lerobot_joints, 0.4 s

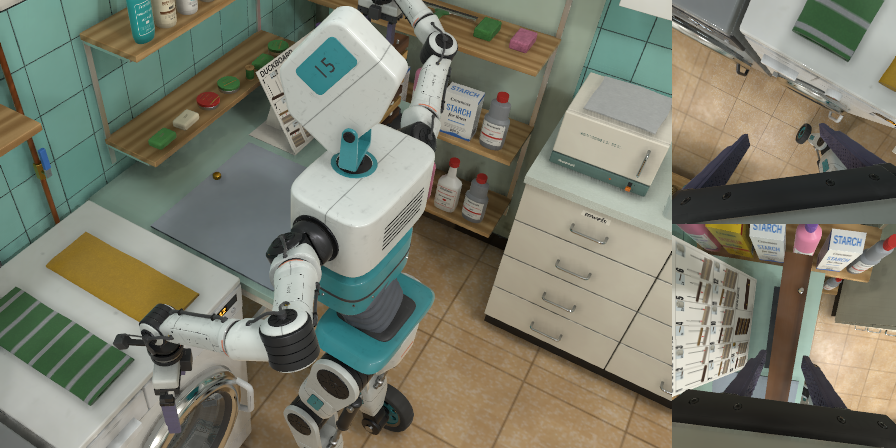R joints 136 68 -118 52 -87 112 66, 403 -636 1154, 0 0 -100, -100 -7 0, 65. L joints 55 136 -78 130 100 -64 35, 150 517 947, 0 0 -100, 64 -77 -1, 128. Torso joints 387. Base. Camera -519 990 2254, 38 -60 -71, -82 -57 5
{"right_j1.pos": 136.1, "right_j2.pos": 68.0, "right_j3.pos": -118.2, "right_j4.pos": 51.7, "right_j5.pos": -87.1, "right_j6.pos": 111.8, "right_j7.pos": 66.1, "right_grip.pos": 51, "left_j1.pos": 55.1, "left_j2.pos": 135.6, "left_j3.pos": -78.3, "left_j4.pos": 130.2, "left_j5.pos": 100.4, "left_j6.pos": -64.4, "left_j7.pos": 35.0, "left_grip.pos": 100, "t1.pos": 386.5, "forward.pos": 0.0, "left.pos": 0.0, "turn_left.pos": 0.0}

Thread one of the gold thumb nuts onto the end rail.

{"right_j1.pos": 135.7, "right_j2.pos": 67.1, "right_j3.pos": -116.5, "right_j4.pos": 57.7, "right_j5.pos": -84.9, "right_j6.pos": 112.8, "right_j7.pos": 66.6, "right_grip.pos": 51, "left_j1.pos": 55.1, "left_j2.pos": 135.6, "left_j3.pos": -78.3, "left_j4.pos": 130.2, "left_j5.pos": 100.4, "left_j6.pos": -64.3, "left_j7.pos": 35.0, "left_grip.pos": 100, "t1.pos": 386.6, "forward.pos": -0.1, "left.pos": 0.0, "turn_left.pos": 0.0}
